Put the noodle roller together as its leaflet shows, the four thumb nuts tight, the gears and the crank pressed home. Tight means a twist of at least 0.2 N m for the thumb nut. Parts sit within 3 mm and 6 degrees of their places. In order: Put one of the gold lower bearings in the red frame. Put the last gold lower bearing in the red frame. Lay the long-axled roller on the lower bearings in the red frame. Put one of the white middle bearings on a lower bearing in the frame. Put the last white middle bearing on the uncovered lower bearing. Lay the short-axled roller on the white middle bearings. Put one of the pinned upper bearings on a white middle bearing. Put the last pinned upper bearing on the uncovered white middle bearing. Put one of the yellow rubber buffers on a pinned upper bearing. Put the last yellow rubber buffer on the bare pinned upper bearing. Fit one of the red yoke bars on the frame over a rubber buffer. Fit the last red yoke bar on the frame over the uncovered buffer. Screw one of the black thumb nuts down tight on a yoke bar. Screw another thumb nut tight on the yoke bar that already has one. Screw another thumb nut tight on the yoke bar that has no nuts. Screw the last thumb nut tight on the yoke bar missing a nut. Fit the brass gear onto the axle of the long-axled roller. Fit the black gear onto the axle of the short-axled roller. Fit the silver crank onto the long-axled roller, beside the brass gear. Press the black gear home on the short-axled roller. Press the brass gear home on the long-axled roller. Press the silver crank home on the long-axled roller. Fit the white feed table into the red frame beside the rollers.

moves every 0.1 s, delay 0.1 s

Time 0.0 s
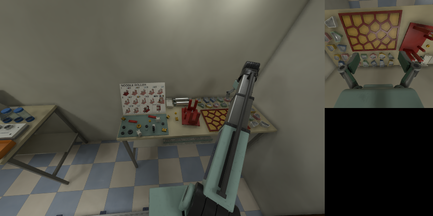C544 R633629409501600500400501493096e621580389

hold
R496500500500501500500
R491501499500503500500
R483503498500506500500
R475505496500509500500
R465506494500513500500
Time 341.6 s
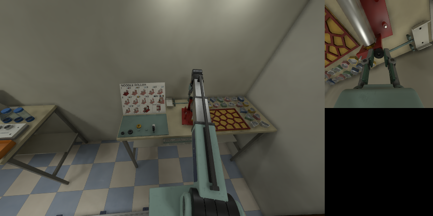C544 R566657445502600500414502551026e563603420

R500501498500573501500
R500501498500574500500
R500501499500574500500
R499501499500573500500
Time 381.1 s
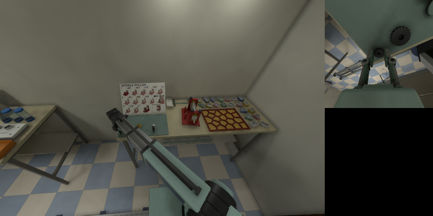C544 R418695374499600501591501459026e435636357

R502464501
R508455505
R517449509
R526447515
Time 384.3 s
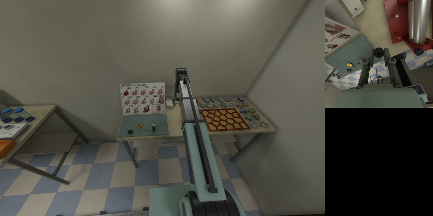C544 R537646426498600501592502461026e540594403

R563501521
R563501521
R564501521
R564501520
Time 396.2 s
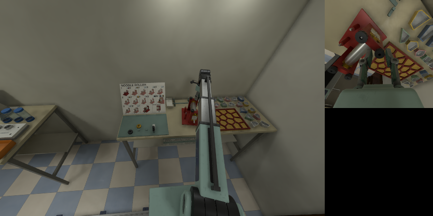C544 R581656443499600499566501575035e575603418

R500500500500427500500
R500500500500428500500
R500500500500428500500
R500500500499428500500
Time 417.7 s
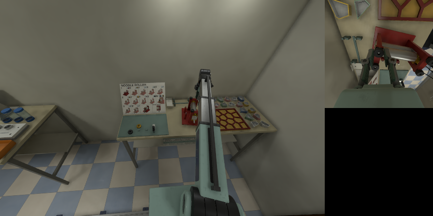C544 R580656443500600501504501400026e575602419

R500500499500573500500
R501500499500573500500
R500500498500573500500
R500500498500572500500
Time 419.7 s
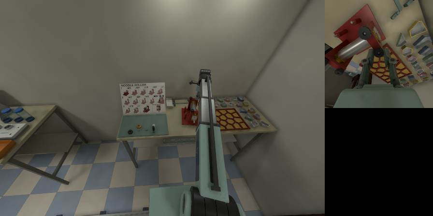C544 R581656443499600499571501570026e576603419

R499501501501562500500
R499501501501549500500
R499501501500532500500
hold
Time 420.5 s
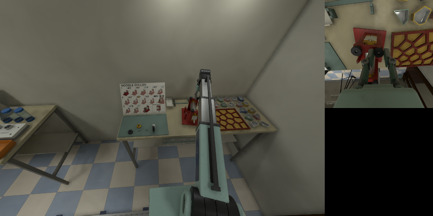C544 R581656443499600500600501503026e576603419

R500501501501499500515
R500501501501499500509
hold
hold
hold
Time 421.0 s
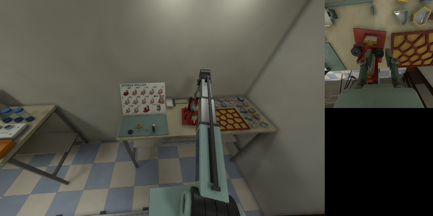C544 R581656443499600501600501503035e576603419

hold
R500500500500494500500
R499500500500483500500
R499500499500467500500
R499500499499449500500
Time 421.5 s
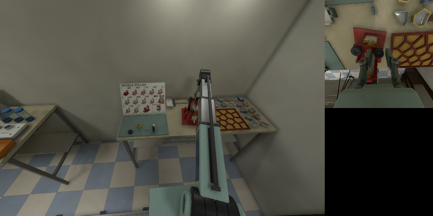C544 R581656443499600501600501508035e575603419

R500500499499436500500
R500500500499428500500
R500500500500425500500
R500500500500424500500
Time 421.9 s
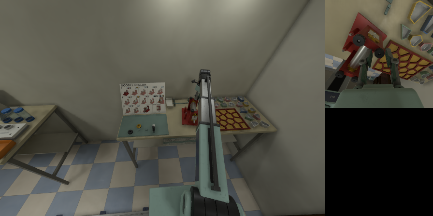C544 R581656443499600499578501563035e575603419

R500500500500424500500
R500500501500424500500
R500500501500424500500
R500501501500424500500
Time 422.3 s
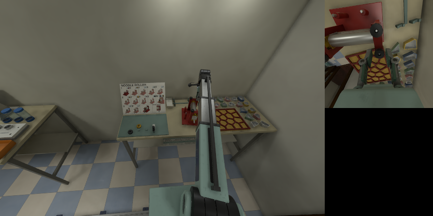C544 R580656443500600499507501600035e575603419

R500501500500424500500
R500501500500424500500
R500500500500423500500
R500500500500423500500
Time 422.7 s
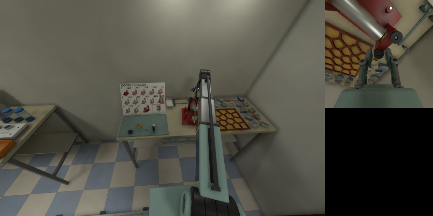C544 R580656443501600499425501566035e575603419

R500500500500423500500
R500500500500424500500
R500500500500424499500
R501500500500424499500
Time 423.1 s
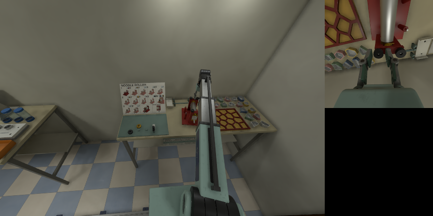C544 R580656443501600500400501490035e576603419

R500500500500424499500
R500500500500424500500
R500501500500424500500
R500501500500424500500
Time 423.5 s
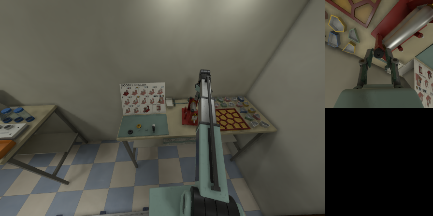C544 R580656443501600501431502428035e575603419

R500501499500424500500
R500500500500424499500
R500500500500424499500
R500500500500423500500
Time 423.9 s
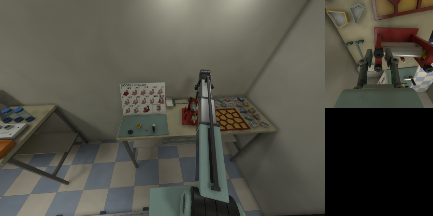C544 R581657443500600502516502401035e575603419

R500500500500430500500
R500500500500440500500
R500500500500457500500
hold
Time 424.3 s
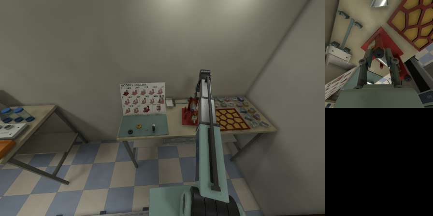C544 R581657443499600501573502432035e575603419

hold
hold
R500500500500499500478
hold
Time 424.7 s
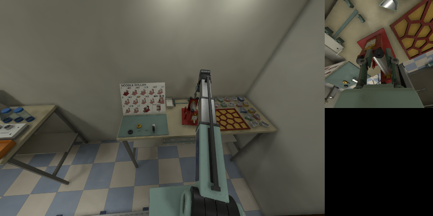C544 R581657443499600501586501449035e576603419

hold
hold
hold
hold
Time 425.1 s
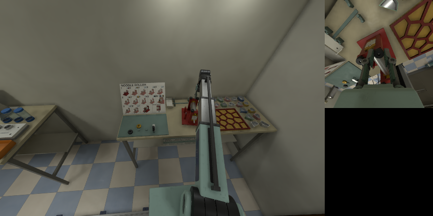C544 R581657443499600501586501450026e576603419

R499500500500506500500
R499500500500517500500
R500500500500534500500
R500500500500551500500
R500500500500564500500
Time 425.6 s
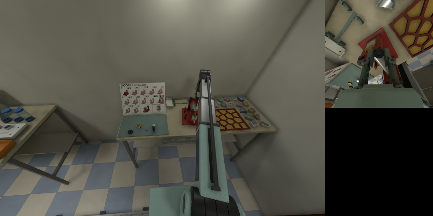C544 R581657443499600501574501433026e575603419

R500500500500571500500
R500500500500574500500
R500500500500575500500
R500500500500576500500
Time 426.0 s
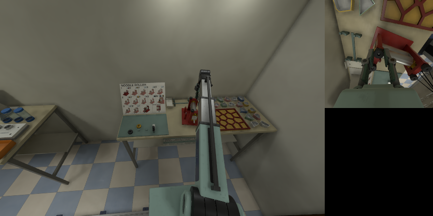C544 R580657443500600501519501402026e575603419

R500500499500576500500
R500500499500576500500
R500500499500576500500
R500500499500576500500
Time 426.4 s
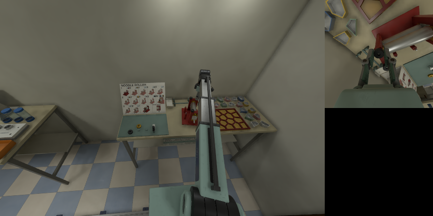C544 R580657443501600501434502425026e575603419

R500500499500576500500
R500500499500576500500
R499500499500577500500
R499500499500577500500
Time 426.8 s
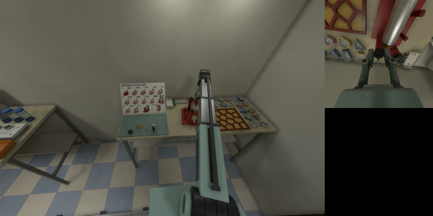C544 R580657443502600500401502485026e575603419

R499500500500577501500
R499500499500577501500
R500500500501577500500
R500500500500576500500
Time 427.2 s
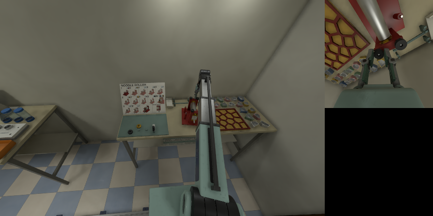C544 R580657443501600499422502562026e575603419

R500500500500577500500
R500500500500577500500
R501500500500577499500
R501500499500576500500
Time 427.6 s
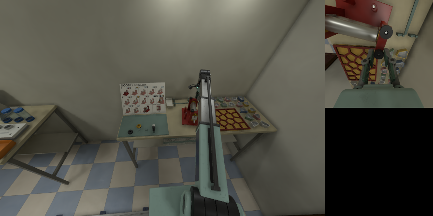C544 R580657443500600499501501600026e575603419

R501500499500577500500
R500500499500577500500
R500500499500576500500
R500500499500570500500
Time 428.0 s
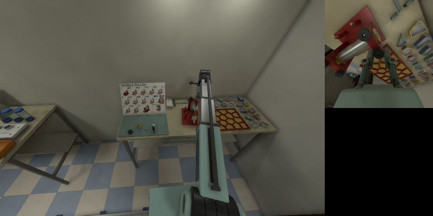C544 R581657443499600500573501568027e575603419

R499500499500560501500
R499500499500544500500
R499500499500527500500
R499500499500515500500
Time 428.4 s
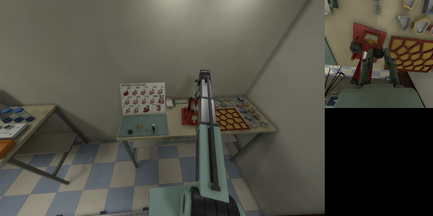C544 R581657443499600500599501513027e575603418

R499500500500508500500
hold
hold
hold
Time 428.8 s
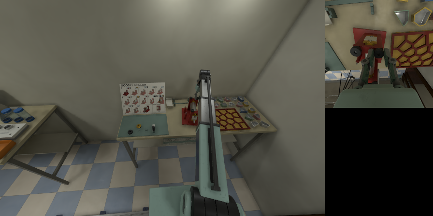C544 R581657443499600500600501504026e575603418

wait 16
R499500500500501501500
R499500500500502501500
R499500500500503500500
R500500500500503500500
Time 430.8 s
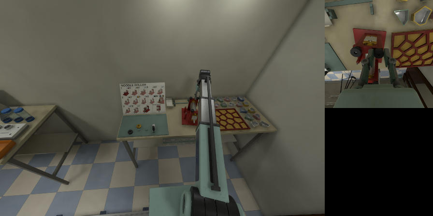C544 R581657443499600500600501502026e575603418

R499500500500503500500
R499500500500503500500
hold
hold
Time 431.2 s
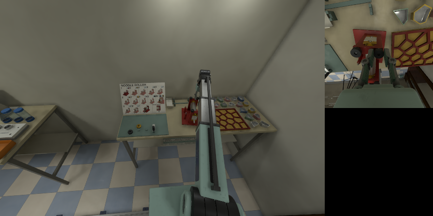C544 R581657443499600500600501499026e575603418

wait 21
R499500500500500501514
R499500500500500501512
hold
hold
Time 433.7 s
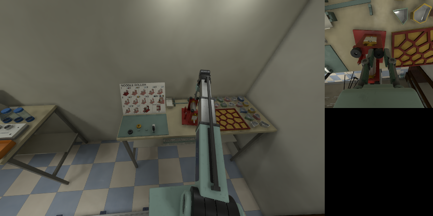C544 R581657443499600501600501498032e575603419

hold
R501500500
hold
hold
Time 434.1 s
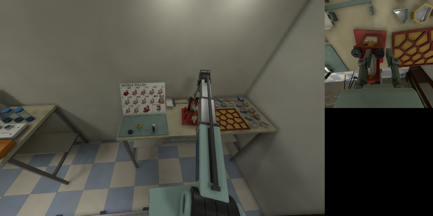C544 R581657443499600500600501498038e575603419

hold
R500499500
R500496500
R500492500500499500500
R500487500
R499483498500497500500
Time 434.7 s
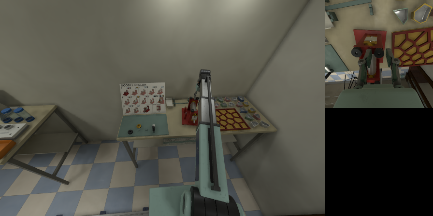C544 R581655443499600501600501499038e576602419

R491481491500496500500
R481480482500494500504
R470484471500493500500
R462489461500492500510
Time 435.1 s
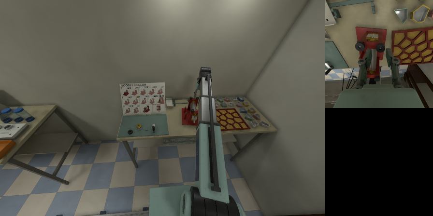C544 R578650440499600501600501503041e572596414

R458496455500492500500
R457500451500493500508
R457502451500493500500
R458504451499493500500
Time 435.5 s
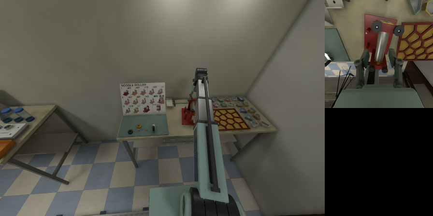C544 R567648428499600501599501510056e563596404

R459507452499493500500
R461511453499494500500
R465513457
R470513462500497501505
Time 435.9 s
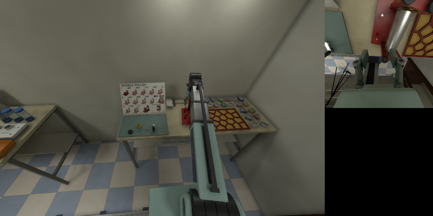C544 R552650411499600500598501518056e549599385

R475511470500498501500
R481509477
R488505486500499500497
hold
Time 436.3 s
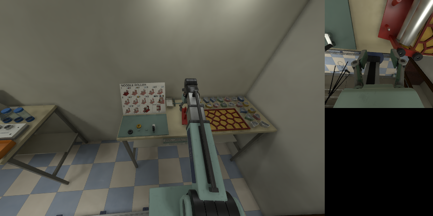C544 R545654402499600500598501520061e544602377

hold
R500500500500500500507
R500500500
hold
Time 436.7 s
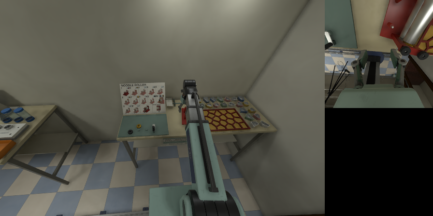C544 R544654401499600500598501521061e543602376

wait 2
B500502500
B500509500
B500520500
B500532500
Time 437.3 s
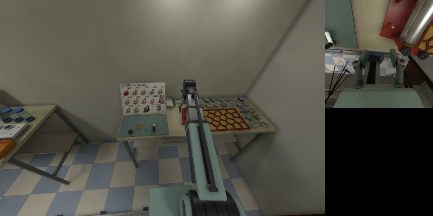C544 R543654401499600500598501521058e542602376

B500542500
B500550501
B500557501
B500563501
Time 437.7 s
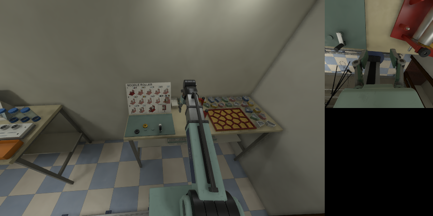C544 R537651401499600500598501520058e533599377

B500568500
B500572500
B500573500
B500572501
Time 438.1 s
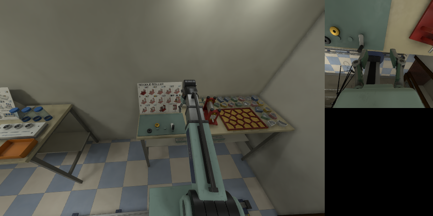C544 R537653402499600500598501520058e532601377

B500569501
B501565501
B501560500
B500553500
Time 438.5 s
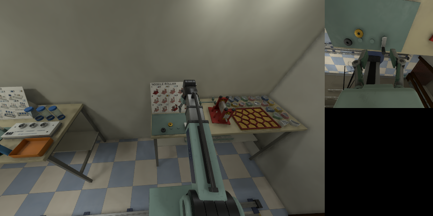C544 R540653400499600500598501520058e540601376

B500545500
B500535500
B500525500
B500514500
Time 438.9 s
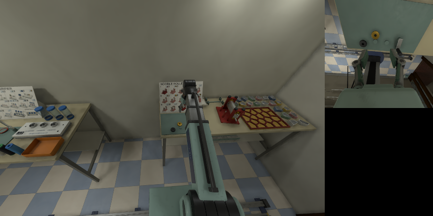C544 R539653400499600500598501520058e539601376

hold
hold
hold
hold
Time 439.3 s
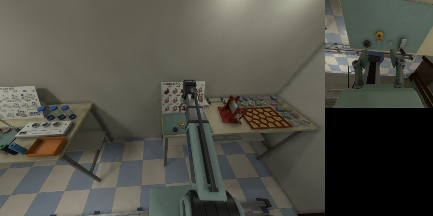C543 R543651403499600500598501520058e542599379

hold
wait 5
R500505500
R500512500
R500521500
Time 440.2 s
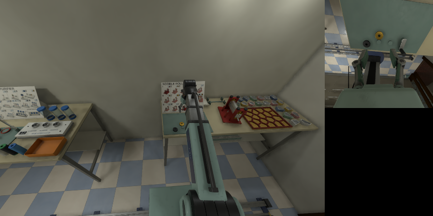C543 R543651403499600500598501520058e542599379

R500530500
R501540499
R501549499
R501555499
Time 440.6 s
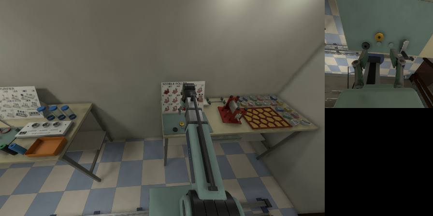C543 R543661403499600500598501520058e542609378

R501556499
R501550499
R501541499
R501531499
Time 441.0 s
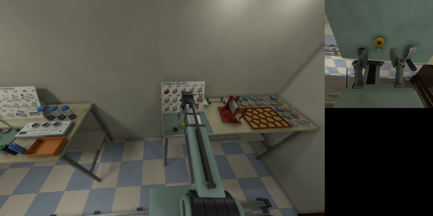C543 R543677403499600500598501520058e542620378

R501524498
R501517499
R500512499
R500507500
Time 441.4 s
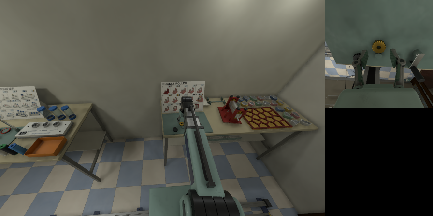C543 R544685403499600500598501520058e543628377

hold
hold
hold
hold
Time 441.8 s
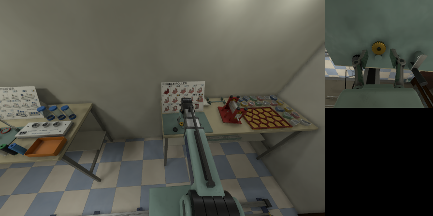C543 R544687403499600500598501520058e543629377

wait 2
R500503500
R500505500
R500509501
R500512501
R500514501
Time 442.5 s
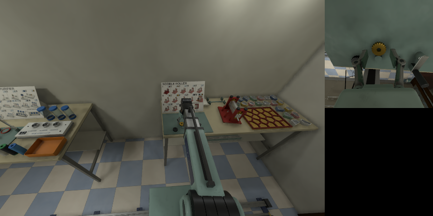C543 R544689403499600500598501520058e543630377

R500514501
R500512500
R500510499
hold
